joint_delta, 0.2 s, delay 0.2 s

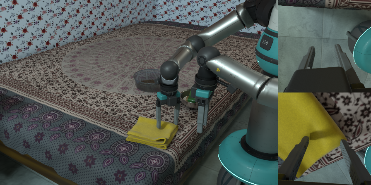R joints 51 21 -69 83 54 -90 -45, 415 -52 41, -1 0 -100, -98 -18 1, 64. L joints 53 47 -57 114 69 -103 21, 365 167 160, -1 0 -100, -60 -80 0, 40. Torso joints 5. Camera 723 960 689, -17 -88 -44, -98 19 0

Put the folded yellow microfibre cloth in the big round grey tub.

R493497496490493513496500
